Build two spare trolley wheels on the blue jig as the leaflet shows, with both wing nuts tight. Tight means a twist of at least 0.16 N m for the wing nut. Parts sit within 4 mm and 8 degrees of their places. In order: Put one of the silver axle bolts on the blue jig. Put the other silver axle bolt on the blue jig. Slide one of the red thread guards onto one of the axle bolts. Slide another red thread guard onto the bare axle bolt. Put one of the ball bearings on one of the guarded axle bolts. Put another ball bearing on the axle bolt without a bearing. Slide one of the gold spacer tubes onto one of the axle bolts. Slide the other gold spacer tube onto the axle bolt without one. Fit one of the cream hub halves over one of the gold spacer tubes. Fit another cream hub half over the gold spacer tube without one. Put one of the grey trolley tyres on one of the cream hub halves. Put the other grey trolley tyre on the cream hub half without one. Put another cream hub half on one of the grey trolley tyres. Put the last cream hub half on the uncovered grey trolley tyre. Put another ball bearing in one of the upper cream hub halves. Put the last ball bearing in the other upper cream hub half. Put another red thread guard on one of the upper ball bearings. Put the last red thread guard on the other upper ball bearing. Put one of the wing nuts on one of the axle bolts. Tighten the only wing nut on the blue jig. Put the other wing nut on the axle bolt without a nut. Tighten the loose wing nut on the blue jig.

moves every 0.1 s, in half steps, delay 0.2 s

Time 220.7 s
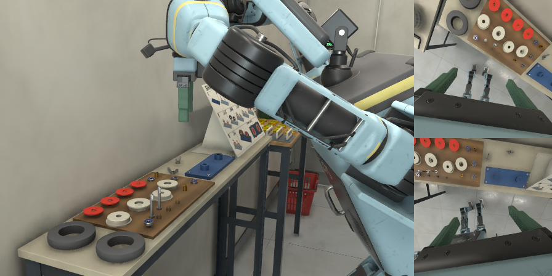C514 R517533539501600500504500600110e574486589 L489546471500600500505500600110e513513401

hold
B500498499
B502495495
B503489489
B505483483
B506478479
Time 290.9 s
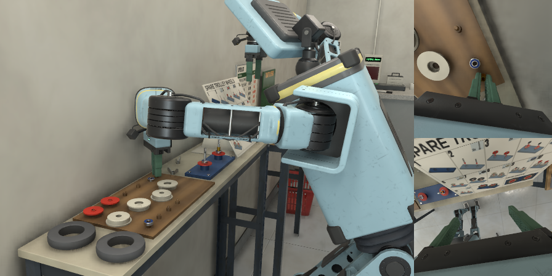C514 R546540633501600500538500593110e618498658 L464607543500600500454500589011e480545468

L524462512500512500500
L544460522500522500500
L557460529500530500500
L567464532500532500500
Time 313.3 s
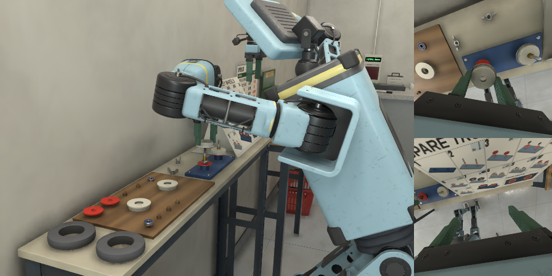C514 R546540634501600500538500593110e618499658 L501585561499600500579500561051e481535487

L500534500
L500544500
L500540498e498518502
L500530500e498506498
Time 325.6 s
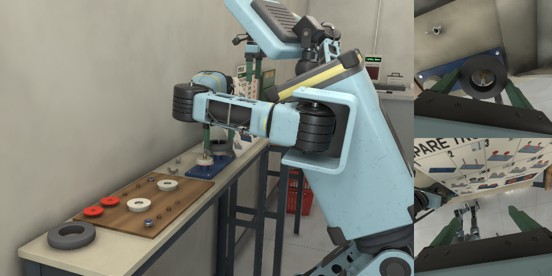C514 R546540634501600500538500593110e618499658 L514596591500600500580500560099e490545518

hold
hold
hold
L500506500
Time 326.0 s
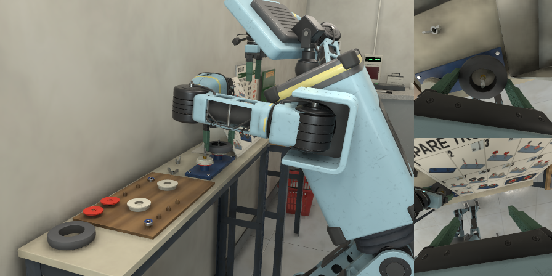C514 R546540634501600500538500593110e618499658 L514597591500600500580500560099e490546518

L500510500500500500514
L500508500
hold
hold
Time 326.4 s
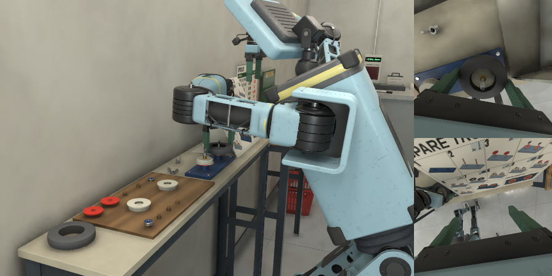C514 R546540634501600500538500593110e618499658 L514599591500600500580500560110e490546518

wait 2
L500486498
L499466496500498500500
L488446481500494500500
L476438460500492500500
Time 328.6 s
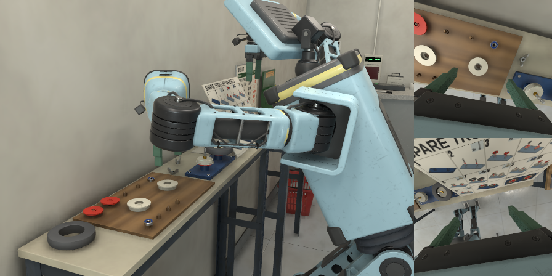C514 R546540634501600500538500593110e618499658 L473589522500600501537499593110e484545448

L447512408498478500500e535504438
L447510408498480502500e532508448
L449512410500480502500e534508450
L447512408500480500500
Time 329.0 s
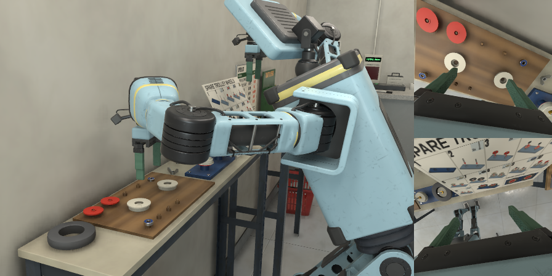C514 R546540633501600500538500593110e618499658 L462591502500600500522500597110e492547433

L447512408500480500500
L449512408500480500500
L449510410500480500500
L449510410498480502500
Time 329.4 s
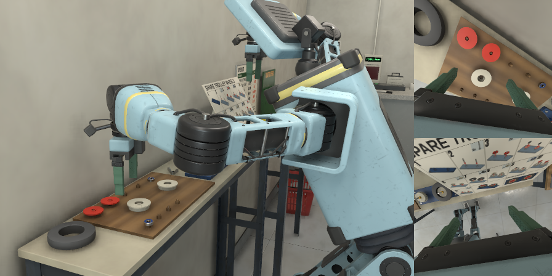C514 R546540634501600500538500593110e618499658 L449594480500600501506499600110e500549422

L447512408498478502500
L449512408500478500500
L451512411500480500500
L451510417500482502500
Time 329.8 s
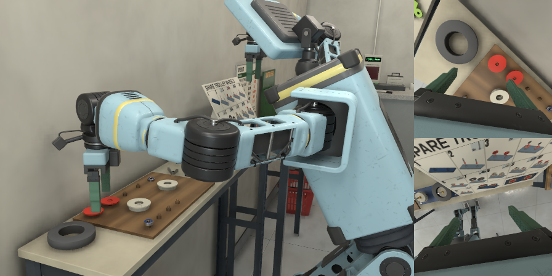C514 R546540634501600500538500593110e618499658 L439596463500600500492500600110e502550419

L463508438500486502500e495492503
L476506462498490502500e495494505
L488502481
hold
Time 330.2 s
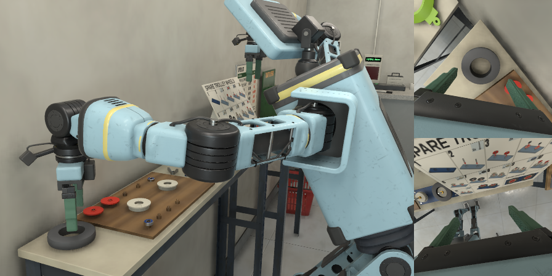C514 R546540633501600500538500593110e618499658 L430598447500600501479499598110e502550419

L500498500500500500500
hold
hold
hold
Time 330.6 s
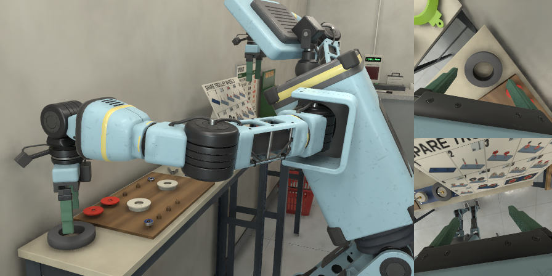C514 R546540633501600500538500593110e618499658 L430598446500600500479500598110e502550420

hold
L500512500
L500526500
L500536500
L500538502
L500534500
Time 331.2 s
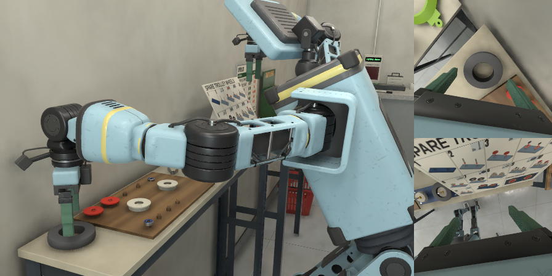C514 R546540634501600500538500593110e618499658 L430601446500600500479500598110e502551420

L500526500
L500514500
L500506500
hold
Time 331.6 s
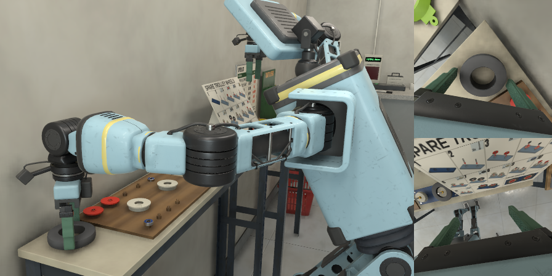C514 R546540633501600500538500593110e618499658 L430608447500600500479500598110e502553419

L500500500500500500460
L500498500500500500460
L500500500500500500460
L500500500500500500490
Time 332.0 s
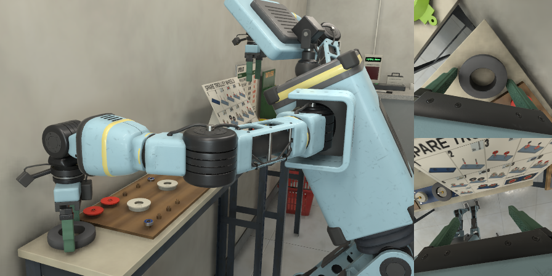C514 R546540633501600500538500593110e618499658 L430608447500600500479500598102e502553419

L500500500500500500490
L500500500502500500490
hold
L500500500500500500500
hold
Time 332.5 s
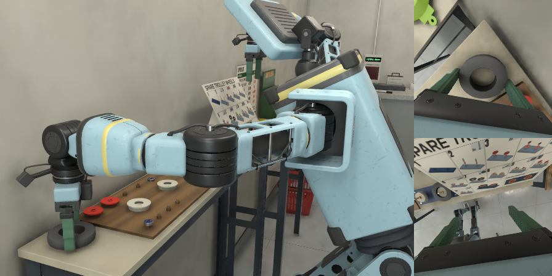C514 R546540634501600500538500593110e618499658 L430608447500600501479499598099e502553419

hold
hold
L502484502
L506470510500502500500
L519464533500510500500
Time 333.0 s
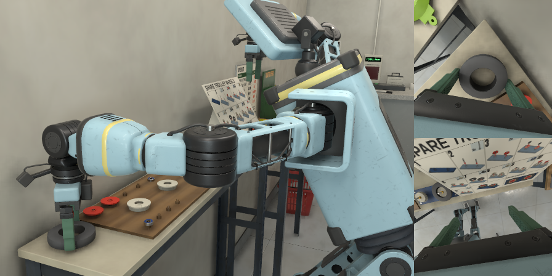C514 R546540633501600500538500593110e618499658 L430608447500600500479500598099e502553419

L534464559500518500500
L546470578500522500500
L552480586500524500500
L556486589500524500500e495490505
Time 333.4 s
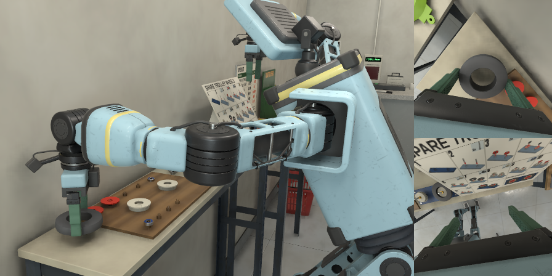C514 R546540633501600500538500593110e618499658 L435601455499600500488500599099e503551418

L556486589500524498500
L553484590502526498500
L553484590502526498500
L554484588500524500500
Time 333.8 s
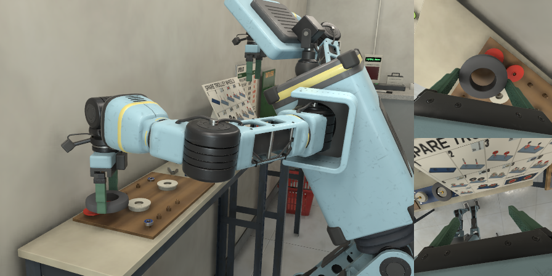C514 R546540633501600500538499593110e618499658 L445598472499600500503500600099e502550419

L556486589500524500500
L556486589500526500500e471486537
L554486588500526498500
L553482590500524498500
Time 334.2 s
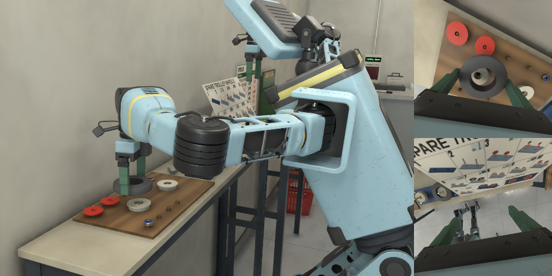C514 R546540633501600500538499593110e618499658 L459595493499600500524500597099e496549427

L554484588500524500500
L556484589500526500500
L554484588502526498500e468484567
L553484590502524498500
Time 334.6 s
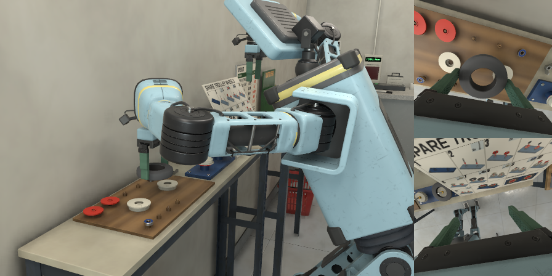C514 R546540633501600500538499593110e618499658 L469592509500600500540500592099e490547436

L554486588500524500500
L556488587500526500500
L554484588500526500500
L554484588500524500500e484484591
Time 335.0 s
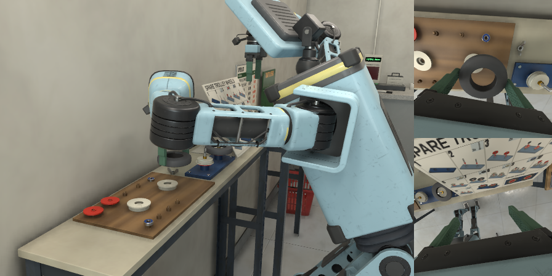C514 R546540634501600500538499593110e618498658 L482589531500600500558500581099e482544456

L556488589500524500500e490478596
L555490584500524500500
L549490581502522500500
L539498562502518498500
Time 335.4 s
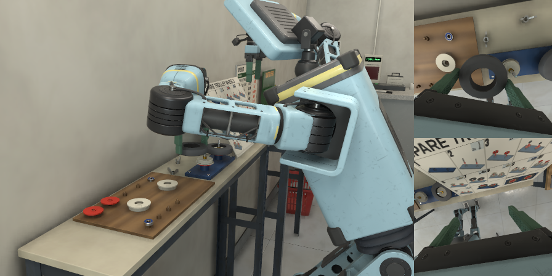C514 R546541633501600500538500593110e618499658 L493586547500600499571501571099e480541472

L524500540502512498500
L510498519
L503498505500502500500
hold
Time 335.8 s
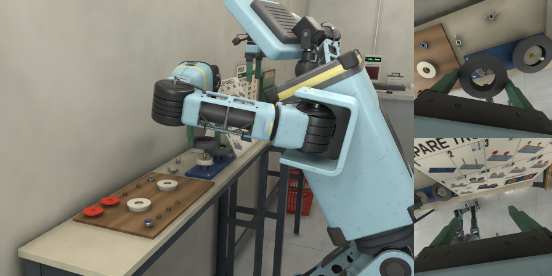C514 R546540634501600500538500593110e618499658 L501585561500600500580500560099e480540487

hold
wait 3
L500508498
L503518497
L502534498
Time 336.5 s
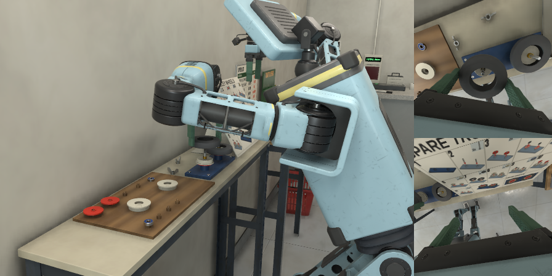C514 R546540633501600500538500593110e618499658 L501585561500600500580500560099e480540487

L500542500
L500540500
L500530500
L500522500
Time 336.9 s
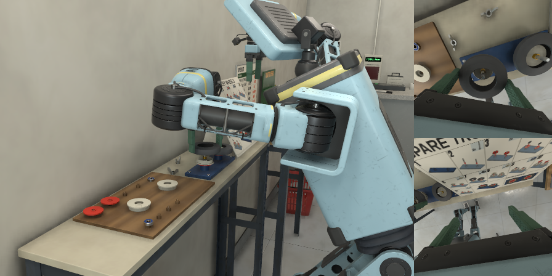C514 R546540633501600500538500593110e618499658 L502591561500600500580500560099e480544487

L500516500
L500508498
hold
hold
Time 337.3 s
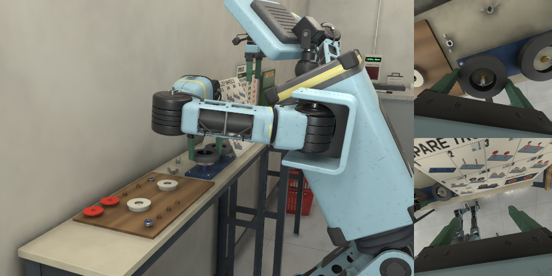C514 R546540633501600500538500593110e618499658 L502597561500600500580500560099e480547487

L500500500
hold
hold
hold
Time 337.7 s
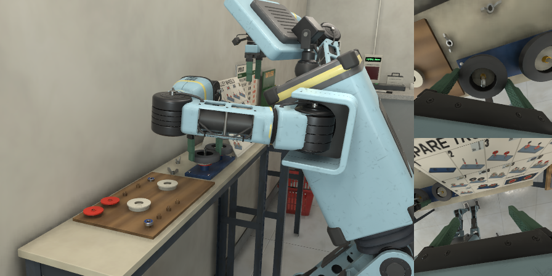C514 R546540634501600500538500593110e618499658 L502597561500600500580500560099e480547487

L500506500
L500510500500498502514
L500510500
L500502500500500500500
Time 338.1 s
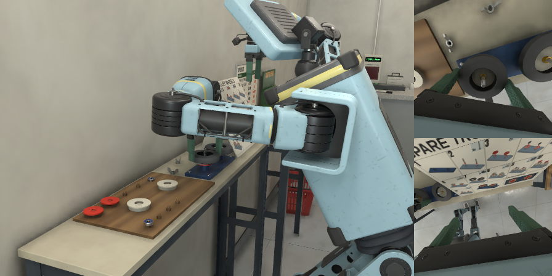C514 R546540634501600500538500593110e618499658 L501597561500600500580500560099e479547487

hold
hold
hold
L500486500e502482500
L500468498e502474498
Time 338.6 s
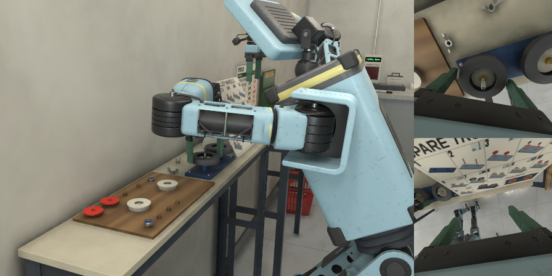C514 R546540633501600500538500593110e618499658 L502599561500600500580500561110e479548487

L494448490
L483440476500500500460
L466454451
L454480430
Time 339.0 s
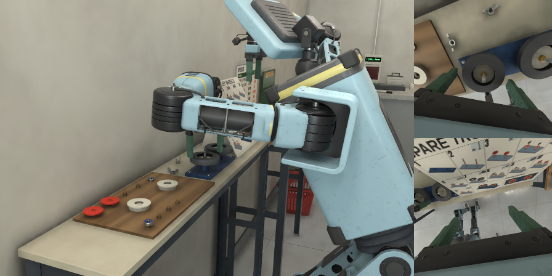C514 R546540634501600500538500593110e618499658 L501591559499600500580500561110e480542484

L446508420
L445526418
L445534418
L445534418e516520411
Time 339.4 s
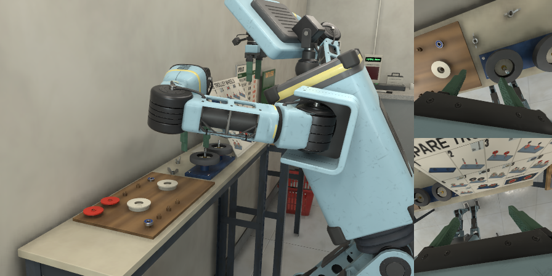C514 R546540633501600500538500593110e618499658 L491588545500600500580500561070e480544466

L448532421e520514420
L451530425
L463524445
L475516464
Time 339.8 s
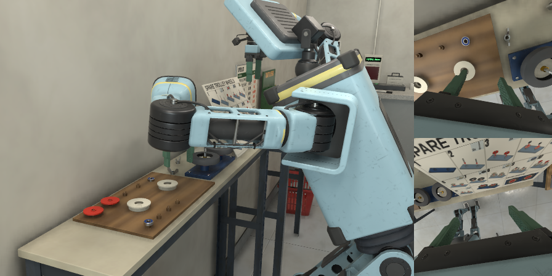C514 R546540633501600500538500593110e618499658 L479595527500600500580500561070e484548448

L488506483
hold
hold
hold
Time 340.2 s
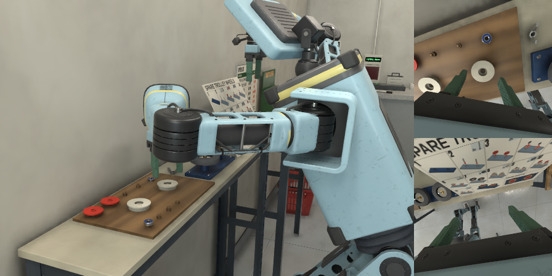C514 R546540633501600500538500593110e618499658 L475598521500600500580500561070e486550444

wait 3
L500508500
L500518502
L500528502
L500532500
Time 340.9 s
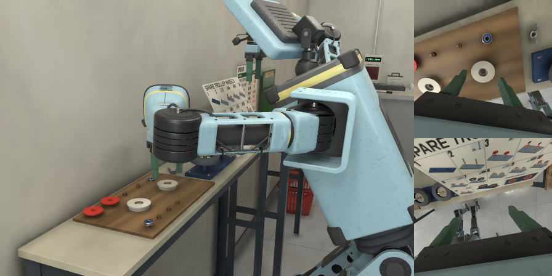C514 R546540633501600500538500593110e618499658 L475600521500600500580500561070e486550444

L500528500
L500520500
L500510500
hold
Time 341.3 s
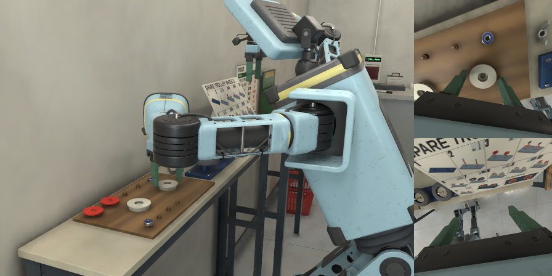C514 R546540633501600500538500593110e618499658 L474605521500600500580500561070e486553444

hold
L500500500500500500460
L500500500500500500460
L500500500500500500460
L500500500500500500490
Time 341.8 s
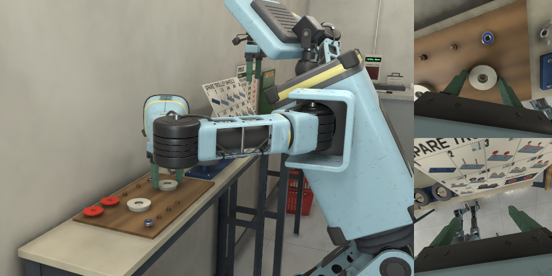C514 R546540633501600500538500593110e618499658 L474606521500600500580500561059e486553444

L500500500500500500490
L500500500500500500490
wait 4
L502484502
L506468510
L519454535
L531452560e479472555
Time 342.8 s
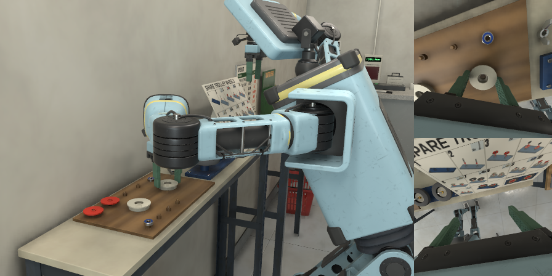C514 R546540633501600500538500593110e618499658 L475604521500600500580500561058e485552445

L541452579e476468577
L546458586e479474583
L549460589e484476591
L550464587e489474592
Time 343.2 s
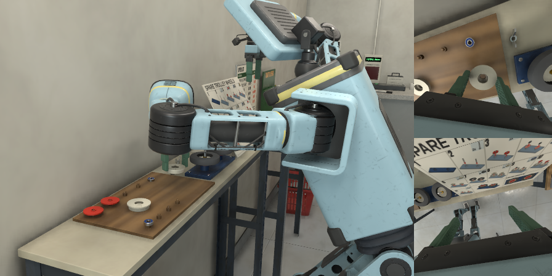C514 R546540634501600500538500593110e618499658 L482594535499600500580501561058e481546460

L549468589e495476593
L551476592e501482597
L552482594e508484602
L551490592500500498500e513486595
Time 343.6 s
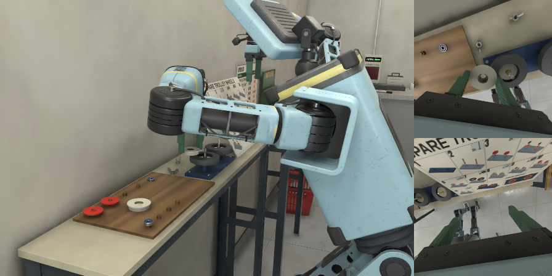C514 R546540633501600500538499593110e618499658 L493586554499600500580501561058e480541481

L552494594
L551500594
L551500594
L548500587
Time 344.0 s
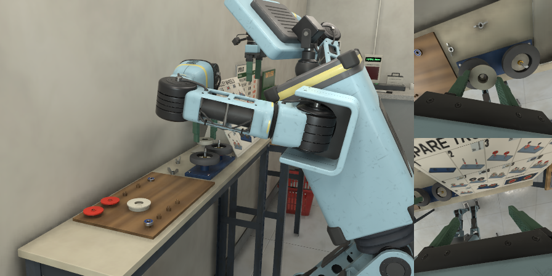C514 R546540633501600500538499593110e618499658 L502584571500600499579500561058e482539497

L536500566
L523500542
L510500519
hold
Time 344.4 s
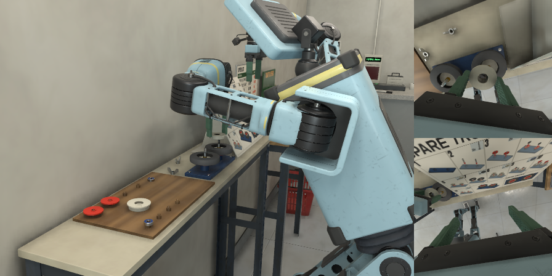C514 R546540634501600500538500593110e618499658 L513584590500600499580500561058e490538517

L500500500
hold
hold
hold
hold
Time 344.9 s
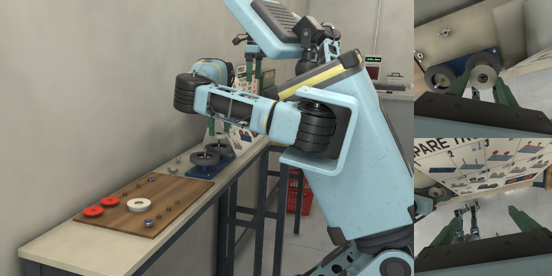C514 R546540634501600500538500593110e618499658 L514585591500600500580500561058e491538518

L498512500
L498524500
L498534500
L500536500
L500532500
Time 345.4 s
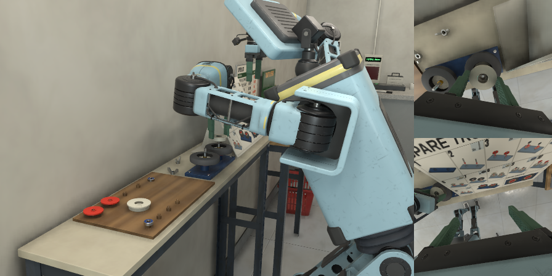C514 R546540634501600500538500593110e618499658 L513589591500600500580500561058e490541518

L500522500
hold
hold
L500500500
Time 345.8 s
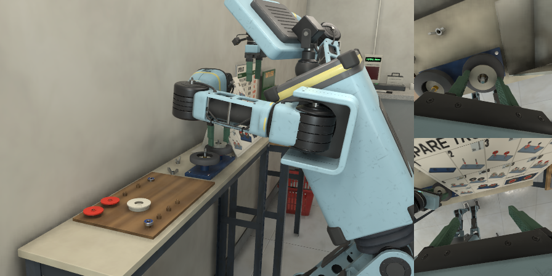C514 R546540633501600500538500593110e618499658 L513594591500600500580500561058e490544518

hold
hold
L500502500
L500506500500500500514
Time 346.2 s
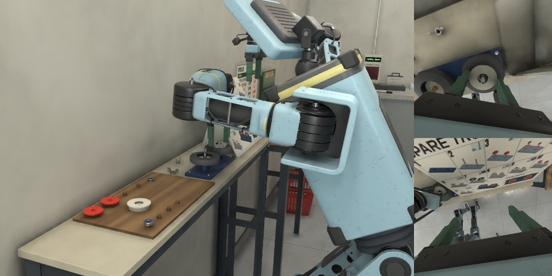C514 R546540633501600500538500593110e618499658 L513594591500600500580500561058e490544518

L500504500500500500512
hold
hold
hold
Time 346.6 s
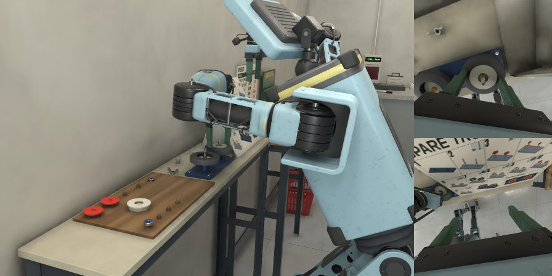C514 R546540633501600500538500593110e618499658 L513595591500600500580500561070e490544518

hold
L498484498
L496468491
L482460463500496500500
L466462433500492500500e472478434
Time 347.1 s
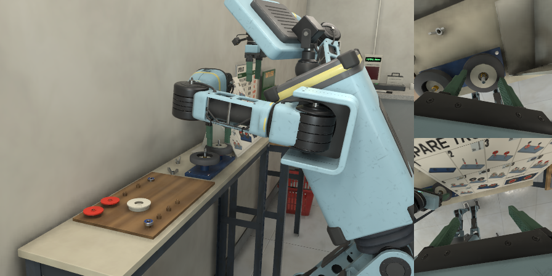C514 R546540634501600500538500593110e618499658 L513592591500600500580500561070e490543518

L454474412500490500500e467480412
L452490405500488500500
L450498403498488500500
L451500401498488500500
